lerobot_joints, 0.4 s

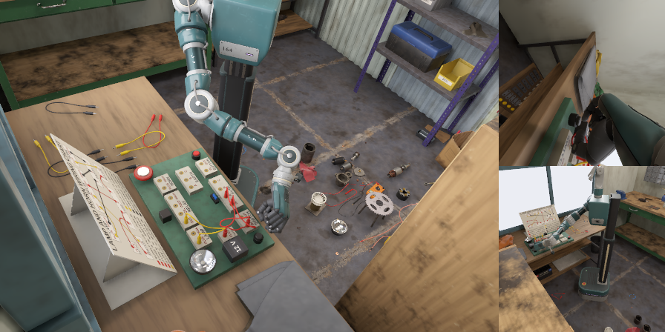R joints 52 -17 -85 58 -8 -79 29, 572 228 838, 48 -56 -68, 77 64 2, 8, tips 18 30 106, 18 63 107, 6 44 73, -10 41 65, -21 39 59. Torso joints 720. Base. Camera 1211 182 1791, -67 -3 -74, -19 97 14
{"j1.pos": 51.6, "j2.pos": -17.5, "j3.pos": -85.0, "j4.pos": 58.2, "j5.pos": -8.5, "j6.pos": -78.5, "j7.pos": 29.4, "grip.pos": 9, "thumb_x.pos": 17.5, "thumb_y.pos": 30.4, "thumb_z.pos": 105.6, "index_x.pos": 17.9, "index_y.pos": 63.5, "index_z.pos": 106.5, "middle_x.pos": 6.2, "middle_y.pos": 43.7, "middle_z.pos": 73.1, "ring_x.pos": -9.8, "ring_y.pos": 40.6, "ring_z.pos": 64.8, "little_x.pos": -21.4, "little_y.pos": 39.4, "little_z.pos": 58.6, "t1.pos": 719.7, "forward.pos": 0.0, "left.pos": 0.0, "turn_left.pos": 0.0}

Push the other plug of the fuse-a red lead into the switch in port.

{"j1.pos": 55.0, "j2.pos": -20.4, "j3.pos": -84.1, "j4.pos": 52.0, "j5.pos": -0.5, "j6.pos": -80.4, "j7.pos": 37.9, "grip.pos": 10, "thumb_x.pos": 17.7, "thumb_y.pos": 29.4, "thumb_z.pos": 106.3, "index_x.pos": 18.0, "index_y.pos": 64.6, "index_z.pos": 107.4, "middle_x.pos": 6.2, "middle_y.pos": 43.6, "middle_z.pos": 74.5, "ring_x.pos": -9.9, "ring_y.pos": 40.1, "ring_z.pos": 65.7, "little_x.pos": -21.3, "little_y.pos": 39.2, "little_z.pos": 59.3, "t1.pos": 720.6, "forward.pos": 0.0, "left.pos": 0.0, "turn_left.pos": 0.0}
